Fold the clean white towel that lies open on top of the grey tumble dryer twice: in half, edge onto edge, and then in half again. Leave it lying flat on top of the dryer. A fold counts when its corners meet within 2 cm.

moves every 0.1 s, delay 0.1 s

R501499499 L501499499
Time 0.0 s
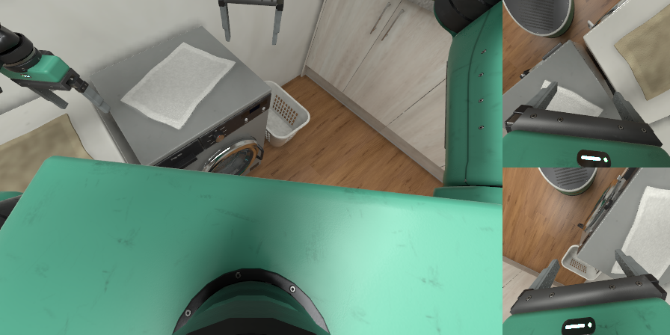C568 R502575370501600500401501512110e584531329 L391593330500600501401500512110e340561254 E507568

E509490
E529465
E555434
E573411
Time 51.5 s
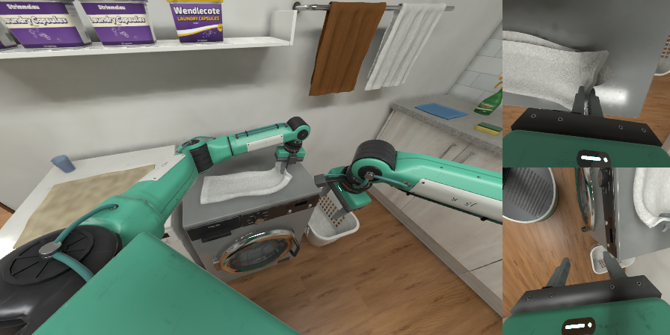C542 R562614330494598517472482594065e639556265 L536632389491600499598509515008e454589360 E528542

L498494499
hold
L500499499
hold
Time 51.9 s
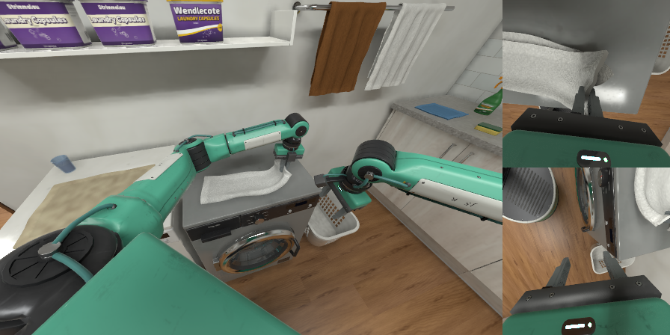C542 R562614330494598517472482594065e639557265 L535630388491600499598509515007e452588360 E528542

hold
L499497499500500499500
L496487498500500497500
L491474497501500494500
L485464497501500492500
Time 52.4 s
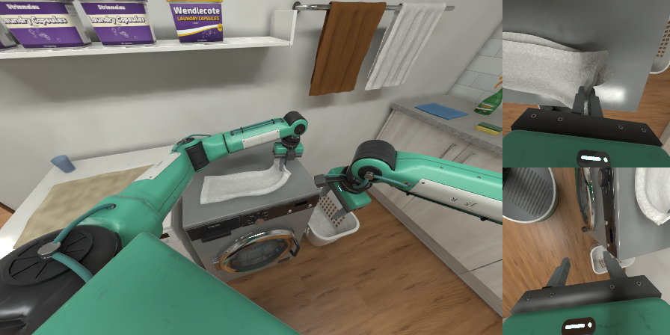C542 R562615330494598517472482594065e639557265 L534627388494600499599506515007e450588360 E528542

L478460496501500491500e467480504
L472461495501500490500e457477502
L468463494501500490500e454483498
L464468493501500490500e454491494
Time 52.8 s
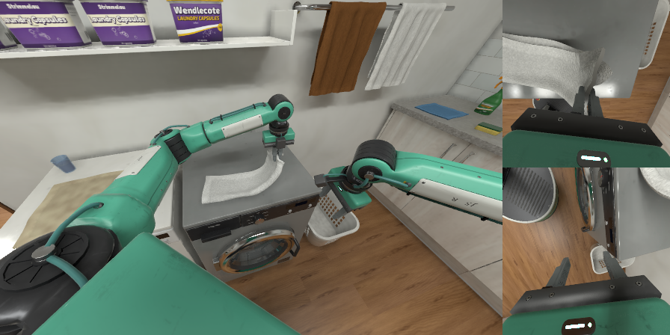C542 R562614330494598517472482594065e639557265 L524611387507600501599492515007e436581362 E528542

L461472493501500491500
L458478492501500491500
L456483492501500491500
L455490491501500491500
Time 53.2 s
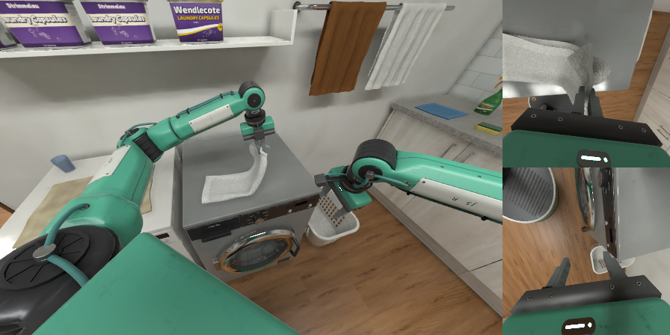C542 R562614330494598517472482594065e639556265 L508600384521598504597479515007e416578357 E528542

L454496491501500491500
L454504491501500491500
L455510491501500491500
L456516491501500490500
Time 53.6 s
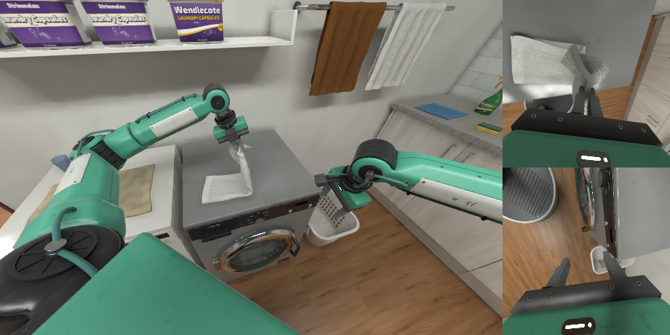C542 R562614331494598517472482594065e639556265 L489600380533594506593466514007e392577346 E528542

L459520492501500490500
L461525492501500491500
L465528493501500491500
L469532494501500491500
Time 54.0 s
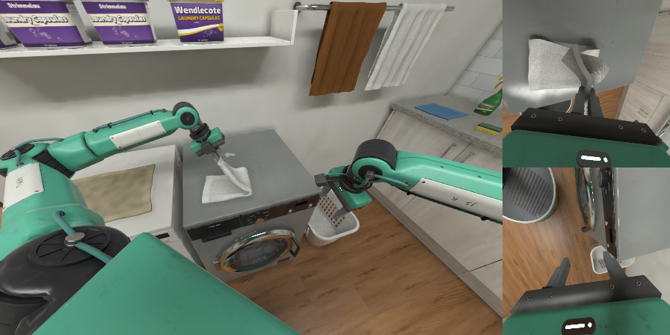C542 R562614331494598517472482594065e640556265 L472610377545589507588454514007e371571327 E528542

L473533494501500491500
L479532495501499494500
L484528496
L490523497
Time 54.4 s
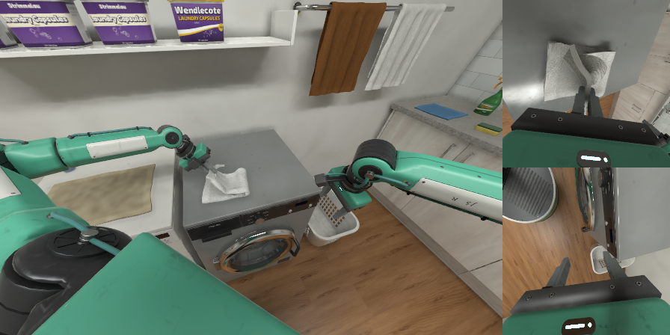C542 R562614331494598517472482594065e640557265 L462623376554584509583445513007e361562314 E528542

L493518497
L497509498
L499503498
hold
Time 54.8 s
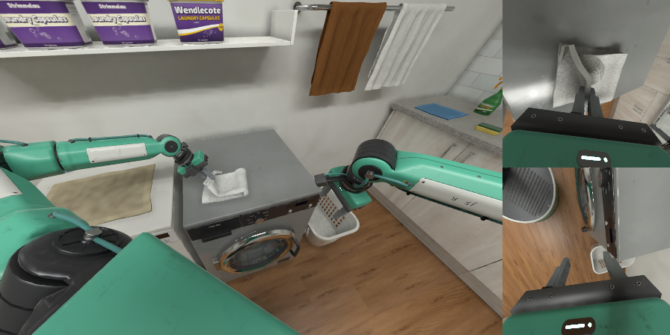C542 R562614331494598517472482594065e639557265 L459630375554584509583445514007e361561312 E528542

hold
hold
hold
L501498499
L502498499
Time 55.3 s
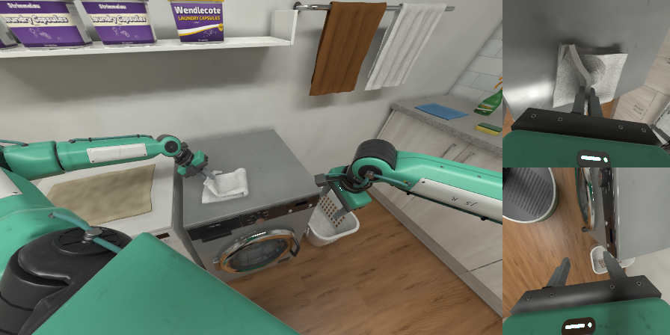C542 R562614331494598517472482594065e639557265 L459630375554584509583445513007e361561313 E528542

hold
L501498499
hold
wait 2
L498506498501502496500
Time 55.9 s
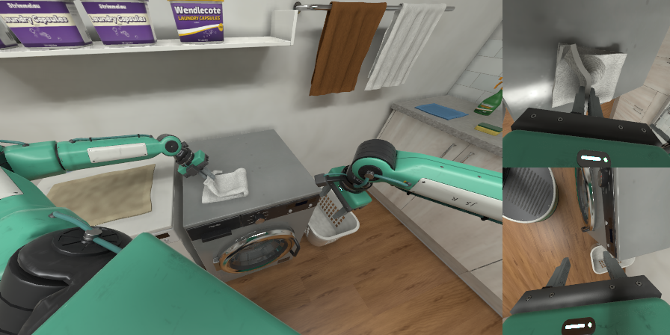C542 R562614331494598517472482594065e639557265 L460630375554584509583445513007e361561313 E528542

L496513498501504492500
L495514499501504491500
L496511499501503493500
L498506499501501496500
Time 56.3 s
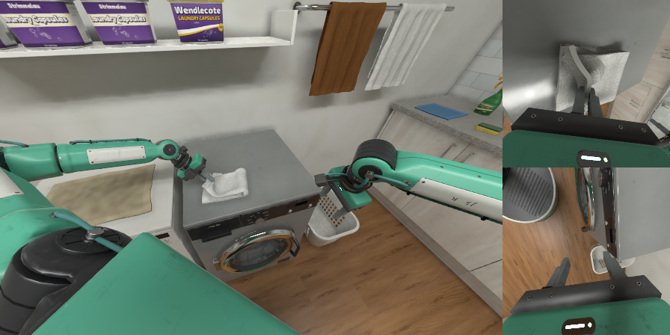C542 R562614331494598517472482594065e639557265 L458634375561579507578439510007e360560312 E528542

hold
hold
L500498499
hold
